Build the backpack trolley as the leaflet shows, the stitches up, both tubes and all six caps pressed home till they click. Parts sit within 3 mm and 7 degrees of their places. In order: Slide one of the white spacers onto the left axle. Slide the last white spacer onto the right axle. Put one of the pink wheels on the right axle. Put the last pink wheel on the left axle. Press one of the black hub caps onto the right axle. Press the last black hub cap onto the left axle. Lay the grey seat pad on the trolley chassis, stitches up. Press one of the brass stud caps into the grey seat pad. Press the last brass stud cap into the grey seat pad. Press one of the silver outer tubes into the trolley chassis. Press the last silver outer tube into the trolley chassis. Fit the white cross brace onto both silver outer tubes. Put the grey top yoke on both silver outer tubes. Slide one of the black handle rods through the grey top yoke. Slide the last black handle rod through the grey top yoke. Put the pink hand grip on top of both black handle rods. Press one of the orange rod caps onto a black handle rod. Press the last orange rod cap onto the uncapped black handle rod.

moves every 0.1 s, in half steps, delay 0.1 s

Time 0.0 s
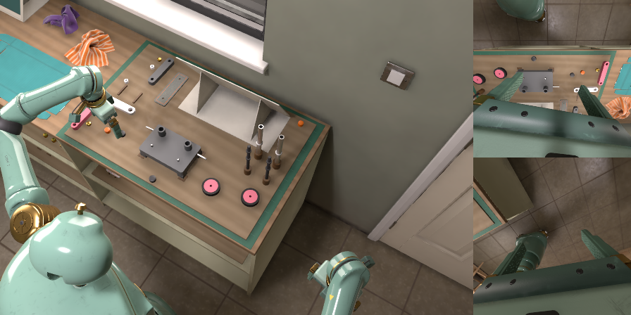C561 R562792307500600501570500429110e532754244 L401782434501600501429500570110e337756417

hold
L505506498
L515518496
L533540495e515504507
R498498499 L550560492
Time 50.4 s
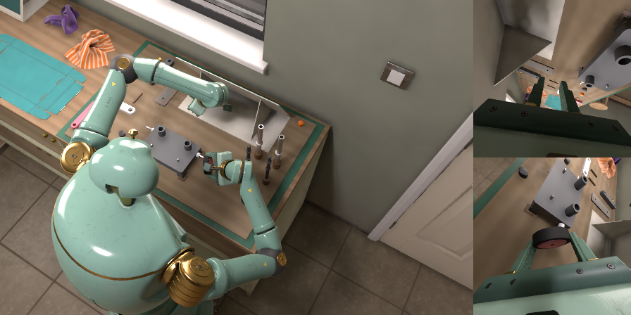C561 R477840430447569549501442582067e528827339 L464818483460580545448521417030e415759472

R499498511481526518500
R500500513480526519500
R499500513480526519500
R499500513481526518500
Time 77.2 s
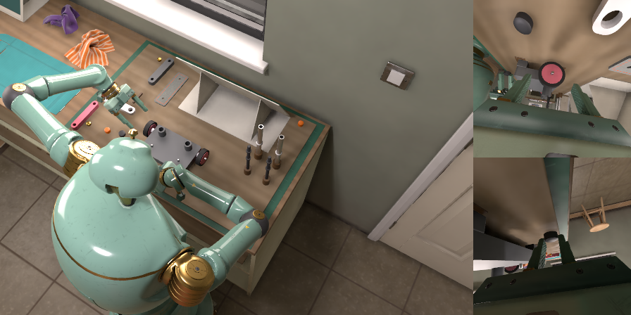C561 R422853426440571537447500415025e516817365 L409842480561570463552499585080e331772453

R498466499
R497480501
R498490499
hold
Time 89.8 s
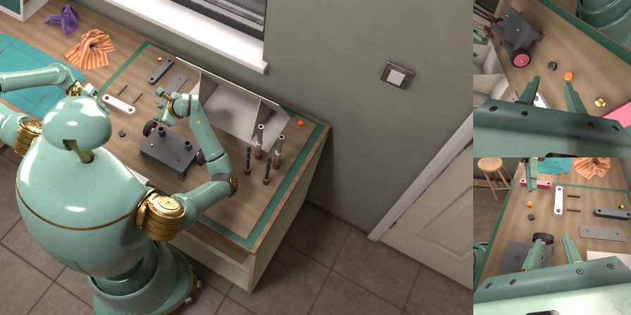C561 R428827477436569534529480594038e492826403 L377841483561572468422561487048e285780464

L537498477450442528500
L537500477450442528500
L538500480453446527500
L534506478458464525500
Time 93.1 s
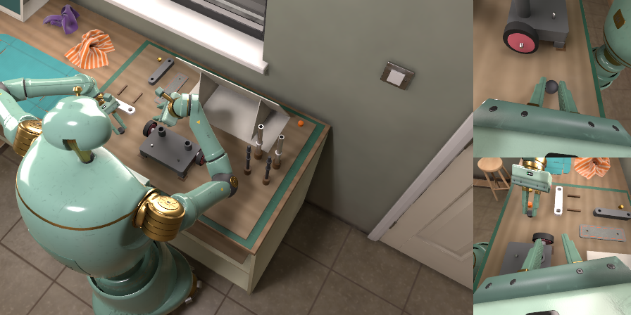C561 R428827477436569534529480594038e492826403 L392850474553571454434500425025e296794474

L498484499
hold
hold
hold
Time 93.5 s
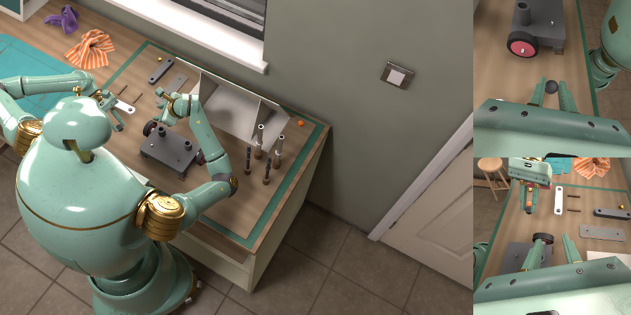C561 R428827477436569534529480594038e492826403 L391847474553571454434500425025e295793474

L505498503510502493500
L511496505521508483500
L515496505531526475500
L516498503540544470500
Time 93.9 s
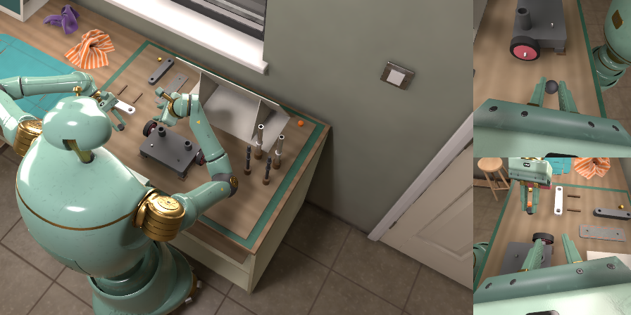C561 R428827477436569534529480594038e492826403 L393846474556572459431513429025e295793474

L518500504544552467500
L515498505544554467500
L515498505544556467500
L515498505544556467500
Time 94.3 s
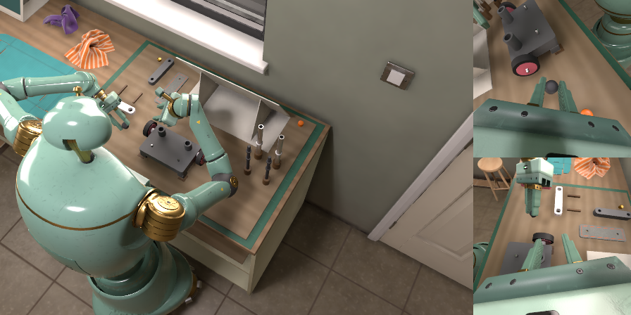C561 R428827477436569534529480594038e492826403 L397846475557571459418551474025e297796475

L515498505544554467500
L514498504545554468500
L515498505545554468500
L516498503544554467500
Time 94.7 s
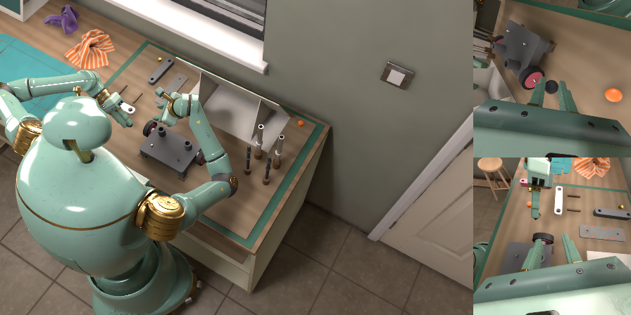C561 R428827477436569535529480594038e492826403 L400846476558571459432569524025e300800476

L515498505544556467500
L514498504545556468500
L514500504545554468500e513512506
L514500504544554467500
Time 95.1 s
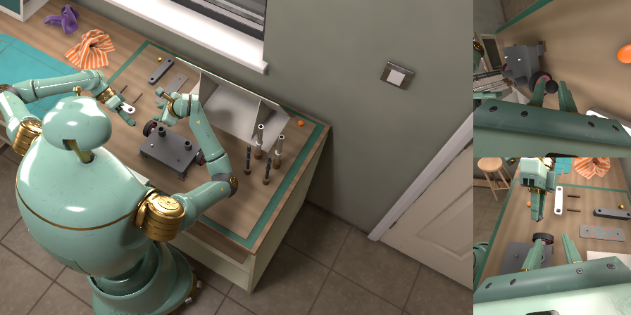C561 R428827477436569534529480594038e492826403 L402846477558571459467566568025e303804477

L514498504544556467500
L514498504545556468500
L515498505545554468500
L517498506544554467500
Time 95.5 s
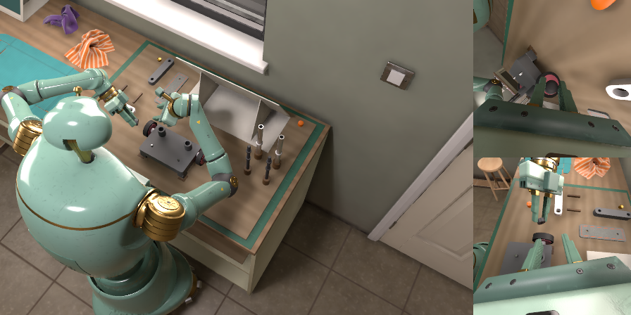C561 R428827477436569535529480594038e492826403 L405846478558570459513542590025e306808478

L515498505544554467500
L515498505544552467500
L515496505539536474500
L515496507528516482500
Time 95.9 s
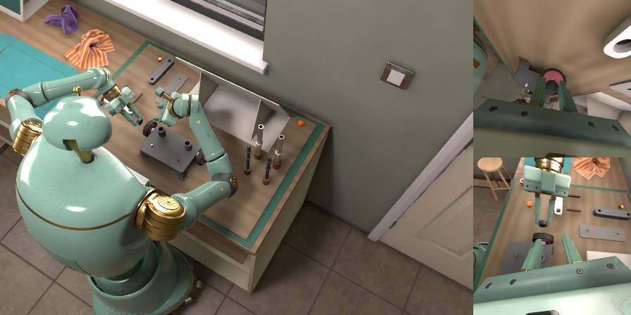C561 R428827477436569534529480594038e492826403 L408846479559570460550508586025e309812478

L509498504516504490500
hold
L500498500501500498500
hold
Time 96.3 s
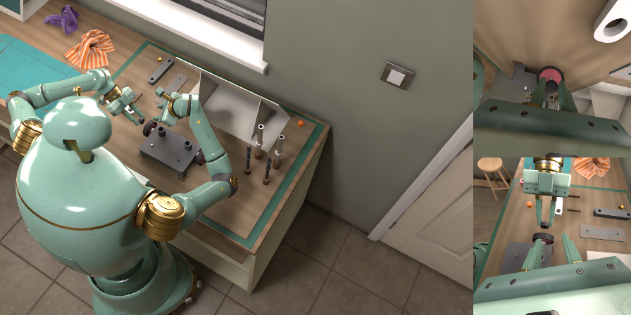C561 R428827477436569534529480594038e492826403 L409846480561570463552500586025e308812477

hold
L502510496
L504522495
L506530492500502500500
L507532490
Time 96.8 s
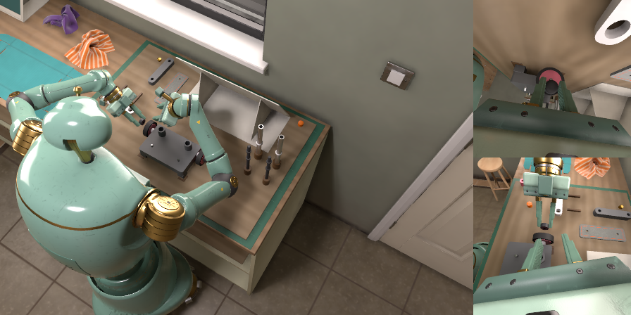C561 R428827477436569534529480594038e492826403 L410849479561570463552500586025e309815476

L509522489
L514508489
L512500492
L509498495
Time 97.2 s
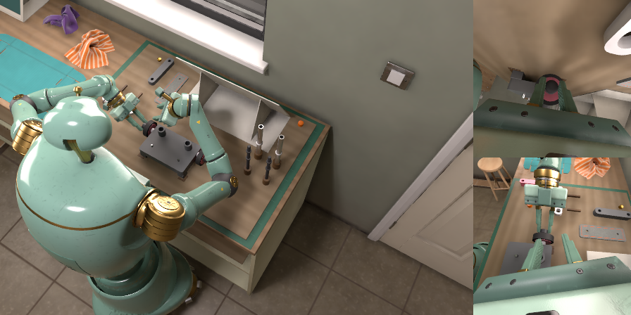C561 R428827477436569534529480594038e492826403 L412853478561570463552500585025e311817476

L503498497
hold
hold
L502500496
L503500495
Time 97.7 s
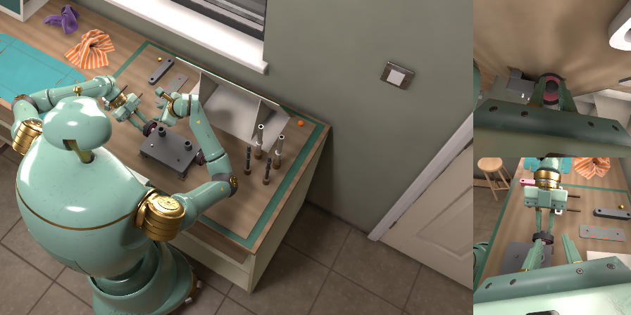C561 R428827477436569534529480594038e492826403 L413853477561570463552500585025e312817476

L505500494
L508502493
L508502493
L508502493
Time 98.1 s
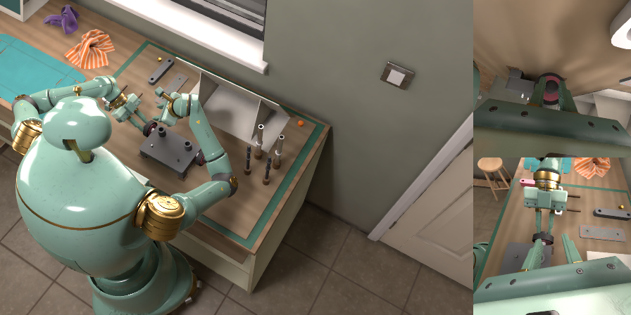C561 R428827477436569534529480594038e492826403 L413853477561570463552500585025e312817476

hold
L508502493
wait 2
L505502494
L503500497
L501498498
L498498499
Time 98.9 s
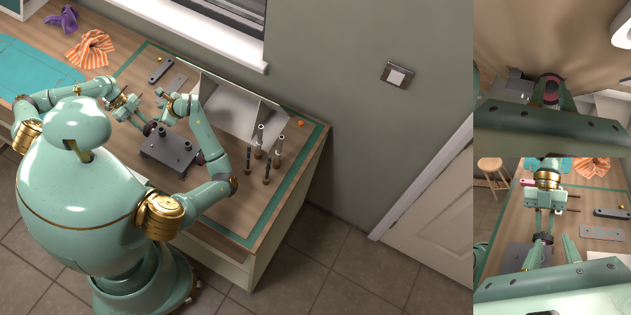C561 R428827477436569534529480594038e492826403 L413853477561570463552500585025e312817476

L498498499501500498500
hold
hold
hold
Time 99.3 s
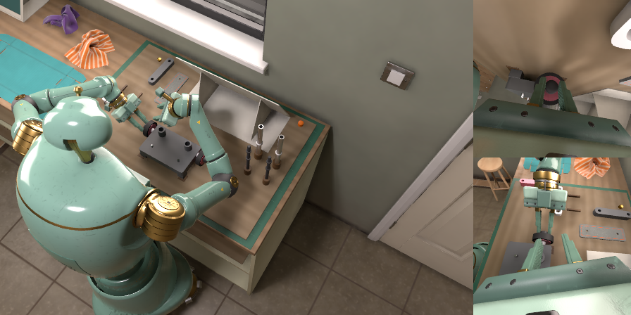C561 R428827477436569535529480594038e492826403 L413853477561570463552499585025e312817476

L498498499500500500515
L498498499500500500513
hold
hold
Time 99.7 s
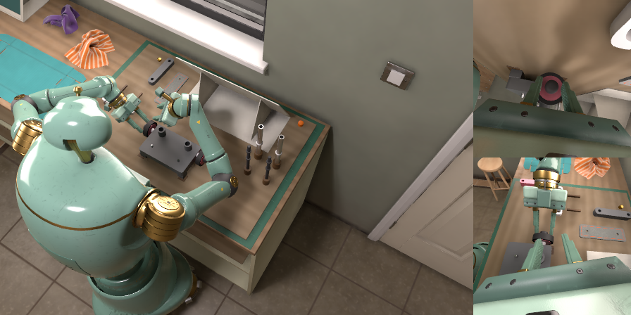C561 R428827477436569534529480594038e492826403 L413852477561570463552499585038e311817476

R512496499 L495494502
R529492500 L486482507
R555486499 L478472514502502501500
R585480497 L472466522502506501500
R602476494 L480470528506514501500
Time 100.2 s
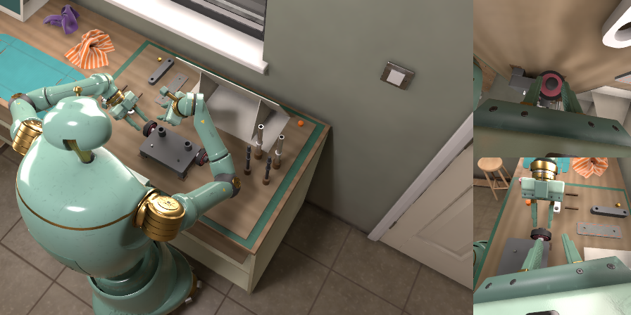C561 R436825477436569535529480594038e498823400 L410848479561570463553499585038e309813477

R604474495 L498482534512524503500
R595476495 L515494535518530504500
R583482496 L521502536520532505500
R563486496 L519504535520532505540
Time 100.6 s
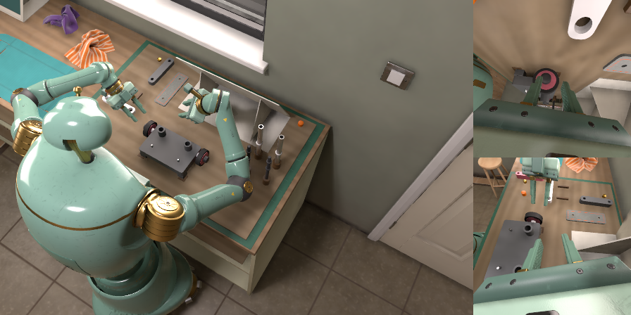C561 R457820476436569535529480594038e507817395 L410845487553575460567492574038e317812482

R543490498 L520502533519534507540
R524492500 L520502533520534505527
L521502536520532505500
L519504535520532505500
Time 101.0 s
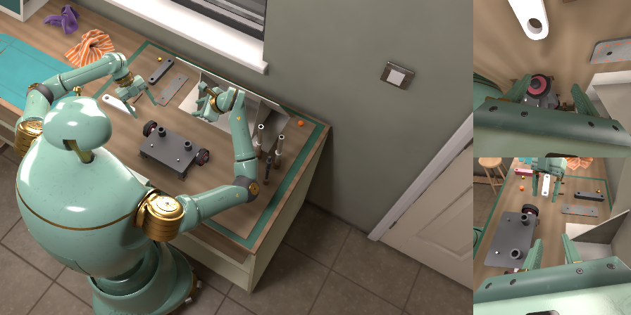C561 R465819476436569534529480594038e509814394 L414846494540582459583486554082e329812487

L521502536520532505500
L521502536520532505500
L523500537520532505500
L521502536520534505500
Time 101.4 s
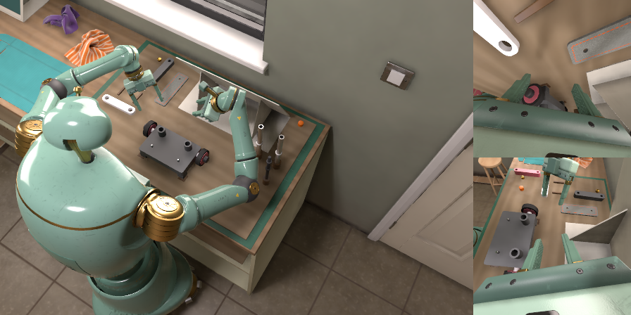C561 R465819476436569534529480594038e509814394 L418847502528589463594484531082e342809490

L520500538522534506500
L520500538522532506500
L519500540521532503500
L519500540521532503500
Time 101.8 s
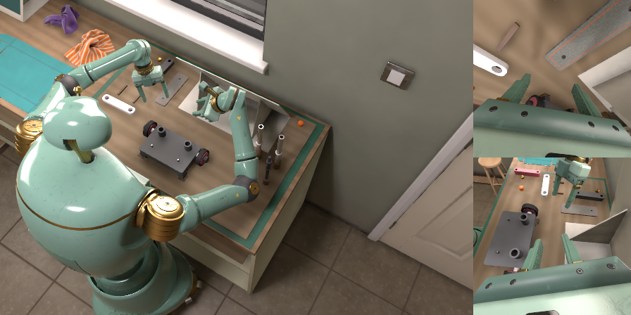C561 R465819476436569534529480594038e509814394 L423847511516594470599485505082e353806492

L519500540520532505500
L522500539520532505500
L522502539520534505500
L521500540522534504500
